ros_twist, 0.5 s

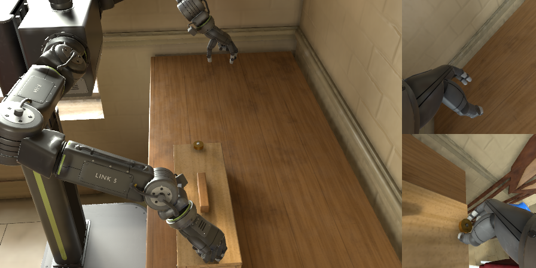R 406 -602 112, 0 0 -100, 89 -45 0, 19, tips 14 18 104, 13 61 105, 6 38 58, -8 35 52, -18 34 46. L 510 113 193, 0 0 -100, -99 12 0, 60, tips 12 -3 104, 20 -75 106, 6 -76 105, -8 -34 55, -18 -33 50. Base. Camera 349 -1167 893, 6 78 -62, 100 -7 0

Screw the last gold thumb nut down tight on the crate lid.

right_twist: {linear: {x: 0.000, y: 0.000, z: 0.000}, angular: {x: 0.00, y: 0.00, z: 0.00}}
right_gripper: {position: 0.001}
right_thumb: {thumb_x: -0.017, thumb_y: 0.028, thumb_z: 0.000}
right_index: {index_x: 0.019, index_y: -0.026, index_z: -0.003}
right_middle: {middle_x: 0.000, middle_y: 0.000, middle_z: 0.000}
right_ring: {ring_x: 0.000, ring_y: 0.000, ring_z: 0.000}
right_little: {little_x: 0.000, little_y: 0.000, little_z: 0.000}
left_twist: {linear: {x: 0.000, y: 0.000, z: 0.000}, angular: {x: 0.00, y: 0.00, z: 0.00}}
left_gripper: {position: 0.060}
left_thumb: {thumb_x: 0.000, thumb_y: 0.000, thumb_z: 0.000}
left_index: {index_x: 0.000, index_y: 0.000, index_z: 0.000}
left_middle: {middle_x: 0.000, middle_y: 0.000, middle_z: 0.000}
left_ring: {ring_x: 0.000, ring_y: 0.000, ring_z: 0.000}
left_little: {little_x: 0.000, little_y: 0.000, little_z: 0.000}
cmd_vel: {linear: {x: 0.000, y: 0.000}, angular: {z: 0.000}}
